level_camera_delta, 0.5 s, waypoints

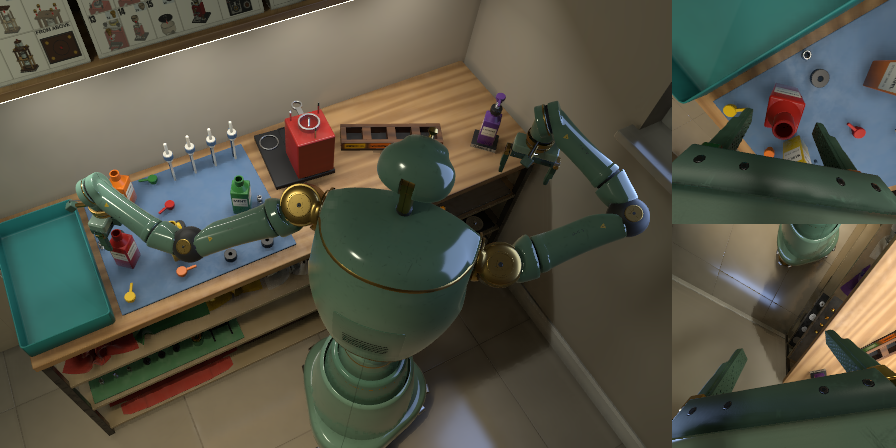R 556 1265 1015, 0 100 0, -94 0 33, 110. L -573 1494 939, 0 100 -1, 23 1 97, 84. Base. Camera 2451, 3 83 55, 100 -4 0

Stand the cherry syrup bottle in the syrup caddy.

R500500500 L500553499500500500484 B500500500
